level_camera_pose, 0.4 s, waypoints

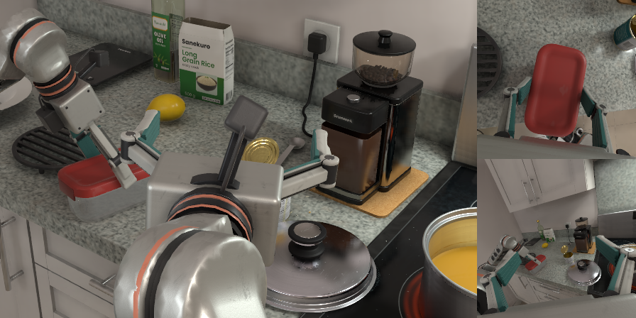R 3 331 638, 10 7 99, 99 6 -11, 144. L -205 648 1110, 34 92 21, 63 -6 -77, 97. Camera 720, 1 49 87, 100 -2 0
R501583410510507599599506489144 L449662527534592521563494423097

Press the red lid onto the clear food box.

L449663527531592524563499423087
